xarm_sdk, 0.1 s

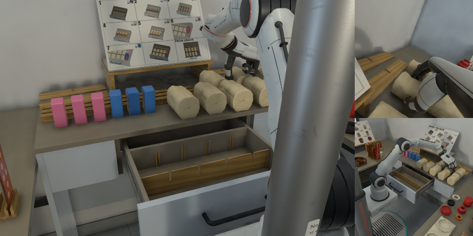R 789 -297 187, 24 -14 -96, 9 -98 17, 57, tips 21 23 177, 34 103 178, 9 101 178, -14 58 92, -31 56 83. Base. Camera -231 335 583, 85 -30 -44, -34 -94 -1
arm.set_servo_cartesian([789.2, -297.4, 186.5, 170.1, -12.8, 7.2])
arm.set_gripper_position(358)
arm.move_thumb(21.4, 23.0, 176.7)
arm.move_index(33.9, 102.5, 178.2)
arm.move_middle(8.8, 100.8, 178.4)
arm.move_ring(-14.3, 57.6, 91.7)
arm.move_little(-30.5, 56.1, 82.8)
base.move(0.0, 0.0, 0.0)

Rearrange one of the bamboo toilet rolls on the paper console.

arm.set_servo_cartesian([789.5, -296.9, 185.6, 169.8, -12.5, 7.3])
arm.set_gripper_position(351)
arm.move_thumb(20.9, 25.0, 176.8)
arm.move_index(33.4, 105.6, 178.2)
arm.move_middle(8.8, 105.4, 178.3)
arm.move_ring(-14.3, 57.1, 93.2)
arm.move_little(-29.5, 55.1, 84.3)
base.move(-0.2, 0.0, 0.0)
